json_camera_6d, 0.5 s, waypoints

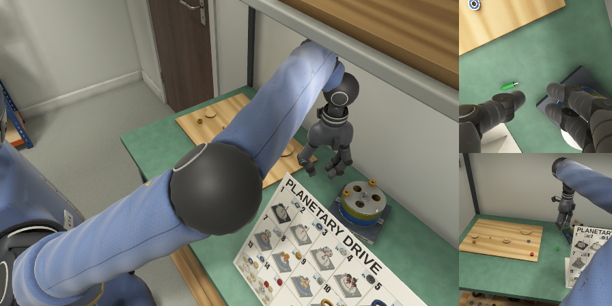R 255 46 947, 3 71 71, 100 -8 4, 26, tips 0 -25 177, 15 23 178, -15 24 178. Base. Camera 844, -2 -71 -71
{"arm": {"position": [0.255, 0.046, 0.947], "rotation": [-0.090, -0.701, 0.707, 0.996, -0.084, 0.044], "gripper": 0.026, "thumb": [0.000, -0.025, 0.177], "index": [0.015, 0.023, 0.178], "middle": [-0.015, 0.024, 0.178]}, "base": [0.000, 0.000, 0.000]}

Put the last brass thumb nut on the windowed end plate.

{"arm": {"position": [0.150, -0.012, 1.032], "rotation": [-0.607, -0.556, 0.568, 0.795, -0.446, 0.412], "gripper": 0.026, "thumb": [0.000, -0.025, 0.177], "index": [0.015, 0.024, 0.178], "middle": [-0.015, 0.024, 0.179]}, "base": [0.000, 0.000, 0.001]}
